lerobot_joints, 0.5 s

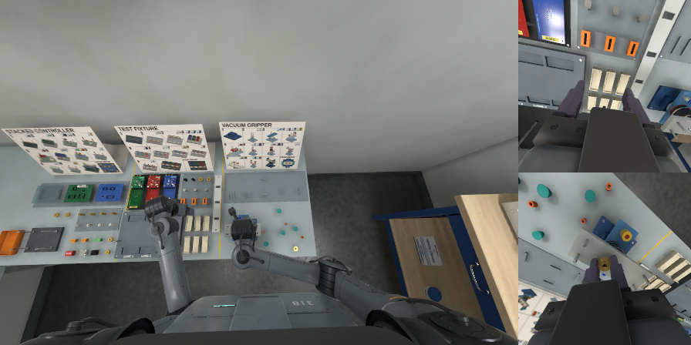R joints 2 1 -75 91 72 -93 138, 213 55 147, 0 0 -100, -71 71 0, 23. L joints -18 -7 21 110 -1 -91 -21, 299 349 155, 0 0 -100, 0 -100 0, 71. Torso joints 726. Base. Camera 212 -2 980, 31 -1 -95, -3 -100 0
{"right_j1.pos": 2.4, "right_j2.pos": 1.2, "right_j3.pos": -75.4, "right_j4.pos": 91.3, "right_j5.pos": 72.1, "right_j6.pos": -92.8, "right_j7.pos": 138.1, "right_grip.pos": 24, "left_j1.pos": -18.1, "left_j2.pos": -7.4, "left_j3.pos": 21.0, "left_j4.pos": 110.5, "left_j5.pos": -0.8, "left_j6.pos": -90.8, "left_j7.pos": -21.4, "left_grip.pos": 75, "t1.pos": 726.0, "forward.pos": 0.0, "left.pos": 0.0, "turn_left.pos": 0.0}

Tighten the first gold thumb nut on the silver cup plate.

{"right_j1.pos": 1.9, "right_j2.pos": 1.5, "right_j3.pos": -74.8, "right_j4.pos": 91.7, "right_j5.pos": 69.5, "right_j6.pos": -92.4, "right_j7.pos": 134.7, "right_grip.pos": 40, "left_j1.pos": -18.1, "left_j2.pos": -7.4, "left_j3.pos": 21.0, "left_j4.pos": 110.5, "left_j5.pos": -0.8, "left_j6.pos": -90.8, "left_j7.pos": -21.4, "left_grip.pos": 75, "t1.pos": 726.0, "forward.pos": 0.1, "left.pos": -0.1, "turn_left.pos": 0.0}
